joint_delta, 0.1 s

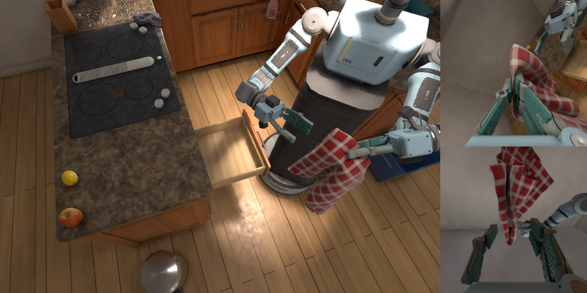R joints 35 23 100 101 -64 -57, 500 -112 1345, 40 91 14, -88 42 -21, 62. L joints 68 0 91 54 -96 107, 551 24 1426, 50 -81 -31, -62 -8 -78, 3. Torso joints 503. Camera 923 -159 1970, -39 -20 -90, -45 89 0

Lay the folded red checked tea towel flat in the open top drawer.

R537473440506463443500 L500501500502501499497
